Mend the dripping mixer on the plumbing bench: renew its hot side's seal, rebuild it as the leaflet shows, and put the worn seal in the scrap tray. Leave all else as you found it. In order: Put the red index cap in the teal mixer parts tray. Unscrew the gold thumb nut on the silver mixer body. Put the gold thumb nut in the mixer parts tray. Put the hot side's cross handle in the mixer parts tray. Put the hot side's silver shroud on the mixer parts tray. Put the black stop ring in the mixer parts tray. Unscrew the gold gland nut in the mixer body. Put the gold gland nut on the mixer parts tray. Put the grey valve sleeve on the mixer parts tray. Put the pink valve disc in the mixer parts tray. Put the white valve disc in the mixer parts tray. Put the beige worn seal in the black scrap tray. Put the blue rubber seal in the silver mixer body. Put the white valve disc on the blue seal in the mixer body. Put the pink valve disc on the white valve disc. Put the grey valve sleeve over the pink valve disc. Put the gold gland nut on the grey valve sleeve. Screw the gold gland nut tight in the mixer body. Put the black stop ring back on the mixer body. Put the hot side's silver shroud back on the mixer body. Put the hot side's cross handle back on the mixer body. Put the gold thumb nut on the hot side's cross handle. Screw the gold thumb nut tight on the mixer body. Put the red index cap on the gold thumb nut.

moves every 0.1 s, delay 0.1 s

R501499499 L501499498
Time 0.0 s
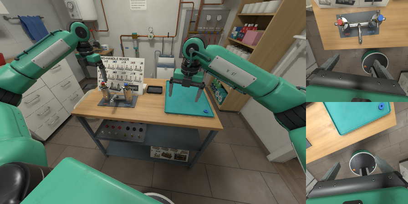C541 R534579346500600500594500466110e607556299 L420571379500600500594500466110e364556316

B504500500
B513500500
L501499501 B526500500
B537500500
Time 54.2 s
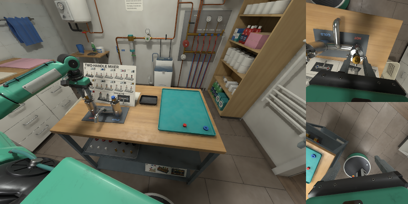C541 R629586279500600500558500418110e658558195 L394602377500600500401500516038e351568297

L500499499500500500494
hold
L500499498500500500494
hold
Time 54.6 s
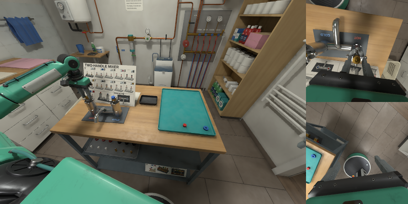C541 R629586279500600500558500418110e658558195 L394602378500600500401500516032e351568297

L499499499500500500494
hold
hold
L499498499
L499496499500498500494
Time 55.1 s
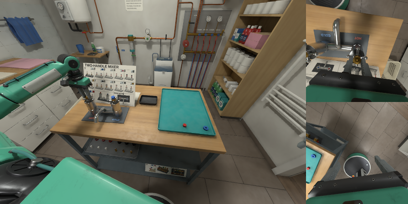C541 R629586279500600500558500418110e658558195 L395602377500600500401500517025e351568297

L499496499500490500500
L499496499501480500500
L498496499501467500500
L498496499500457500500
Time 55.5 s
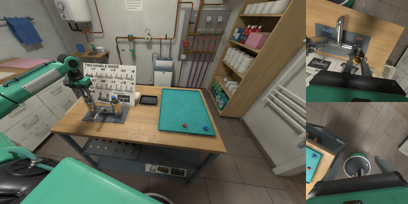C541 R629586279500600500558500418110e658558194 L395602377500600500400500496025e351568297

L499496499500453501500
L499496499500453501500
L499496499501452500500
L499496499501452500500e500498501
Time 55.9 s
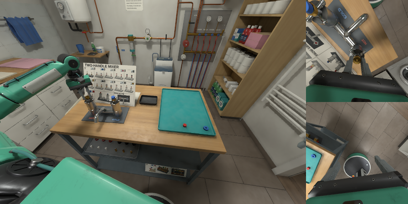C541 R629586279500600500558500418110e658558194 L395602377501600499425500434025e352568297

L498496499500452501500
L499496499500453501500
L499496499500453501500
L499496499501452500500
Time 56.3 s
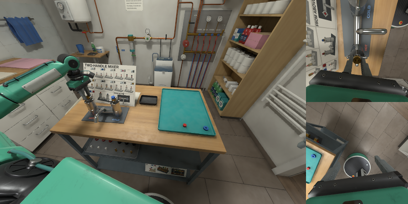C541 R629586279500600500558500418110e658558194 L395602377500600500485500401025e351567297

L499496499501452500500
L499496499500453500500
L499496499500453500500
L499496499500452501500
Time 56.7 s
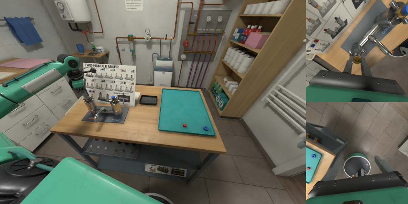C541 R629586279500600500558500418110e658558194 L395602377501600500552500414025e351567297

L499496499500452501500
L499496499501453500500
L499496500501453500500
L499496500500452500500
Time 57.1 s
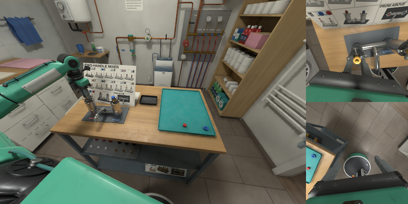C541 R629586279500600500558500418110e658558194 L395602377500600500595500468025e351568297

L499496500500452500500
L499496499501453500500
L499496499501453501500
L499496499501452501500
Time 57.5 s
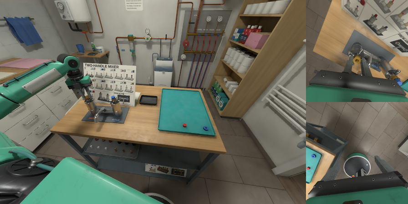C541 R629586279500600500558500418110e658558194 L395602377500600500593500536025e351568297

L499496499501452500500
L499496499501453500500
L499496499500453500500
L499496499500453500500
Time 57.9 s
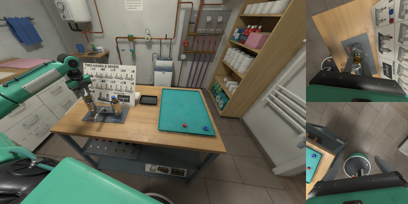C541 R629586279500600500558500418110e658558194 L395602377500600500548500588025e351568297

L499496499500453500500
L499496499501452501500
L499496499501452501500e501499501
L499496499500454500500
